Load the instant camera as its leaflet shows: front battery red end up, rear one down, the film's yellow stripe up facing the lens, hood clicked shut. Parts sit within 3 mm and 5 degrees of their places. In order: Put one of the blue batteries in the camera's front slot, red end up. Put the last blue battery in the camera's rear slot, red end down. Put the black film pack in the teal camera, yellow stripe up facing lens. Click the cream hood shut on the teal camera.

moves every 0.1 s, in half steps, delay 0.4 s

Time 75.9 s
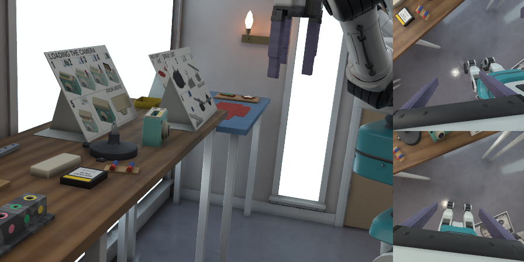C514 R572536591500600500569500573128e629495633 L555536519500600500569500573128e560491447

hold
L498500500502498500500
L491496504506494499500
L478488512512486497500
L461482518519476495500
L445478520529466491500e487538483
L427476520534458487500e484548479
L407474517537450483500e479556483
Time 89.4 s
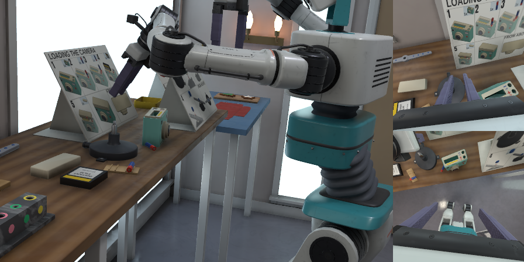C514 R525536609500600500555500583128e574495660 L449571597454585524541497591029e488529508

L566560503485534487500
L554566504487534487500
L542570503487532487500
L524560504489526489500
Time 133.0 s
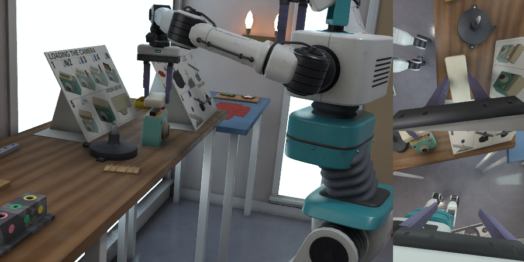C514 R576526641500600500555500583128e629486686 L473579626500600500400500509055e495517554

L500514500
L500514500
L500512500
L500510500
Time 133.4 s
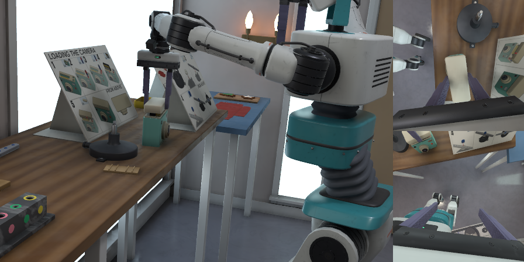C514 R576526641500600500555500583128e629487686 L473583627500600501400500509055e494519554

L500510500
hold
hold
L500500500
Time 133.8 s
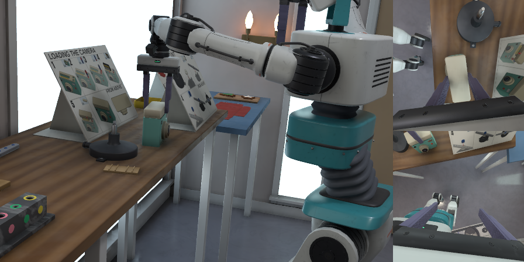C514 R576526641500600500555500583128e629487686 L473586627500600501400500509055e494521554

L500496500
L500492500
hold
L500492502
hold
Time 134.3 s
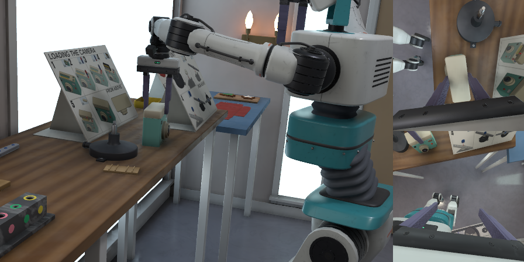C514 R576526641500600500555500583128e629487686 L473587627500600500400500509055e494521554

hold
hold
L500500500
L500504500500500500517
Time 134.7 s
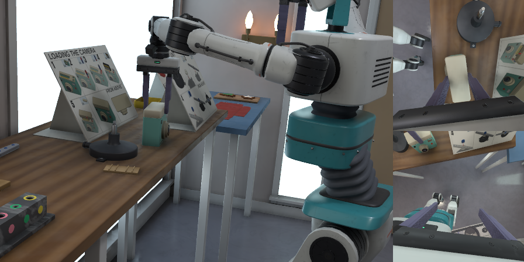C514 R576526641500600500555500583128e629487686 L473587627500600500400500509055e494521554

hold
hold
hold
hold
hold
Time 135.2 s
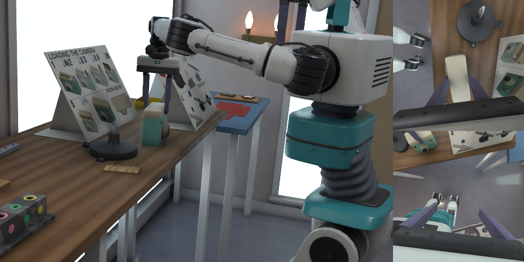C514 R576526641500600500555500583128e629486686 L473587627500600501400500509055e494521554

L500498498
L500488498
L502472500
L500450502
L500434500
